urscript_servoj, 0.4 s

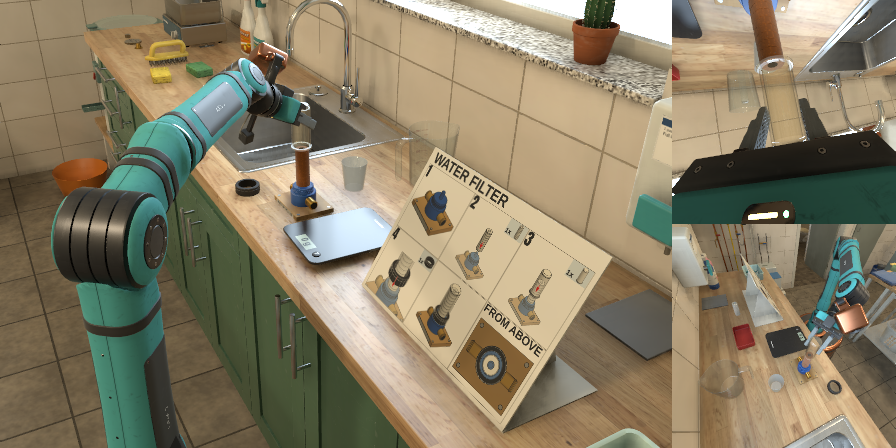R joints -47 -4 97 -35 41 45, 611 474 210, 77 28 -58, -34 94 0, 42. Base. Camera -93 -766 771, 47 73 -50, 84 -54 0
servoj([-0.8276, -0.0644, 1.6896, -0.6113, 0.7105, 0.7788])
rq_move(157)
set_base([0.000, 0.000, 0.0000])

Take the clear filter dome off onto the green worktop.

servoj([-0.8643, 0.0065, 1.5947, -0.6302, 0.7495, 0.8044])
rq_move(180)
